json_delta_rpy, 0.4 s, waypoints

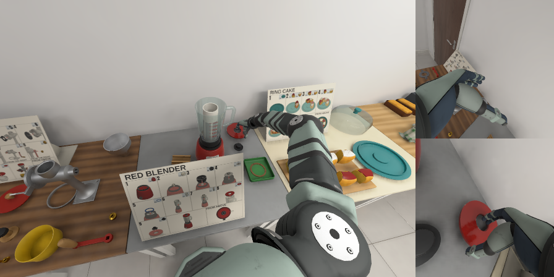R 583 -522 40, 1 0 -100, 100 -3 1, 66, tips 13 0 105, 20 78 106, 5 79 105, -8 34 55. L 491 263 693, 55 -77 -33, -70 -64 32, 81, tips 13 10 103, 18 -89 104, 3 -89 105, -11 -90 102. Base. Head -28 49. Camera 123 -38 709, 58 -31 -75, -48 -88 0

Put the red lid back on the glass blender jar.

{"right": {"position": {"x": -1.3, "y": -0.2, "z": -20.4}, "rotation": {"roll": 0.2, "pitch": 0.2, "yaw": 0.4}, "grip": 0.65, "thumb": {"thumb_x": 0.0, "thumb_y": 11.9, "thumb_z": -0.5}, "index": {"index_x": -0.2, "index_y": -5.5, "index_z": -0.5}, "middle": {"middle_x": 0.0, "middle_y": -7.8, "middle_z": -0.5}, "ring": {"ring_x": 0.0, "ring_y": 0.0, "ring_z": 0.1}}, "left": {"position": {"x": -0.4, "y": -0.6, "z": 0.1}, "rotation": {"roll": 0.0, "pitch": -0.1, "yaw": 0.0}}, "base": {"forward": 0.1, "left": -0.1, "turn_left": 0.0}, "head": {"pan": 0.1, "tilt": 0.0}}
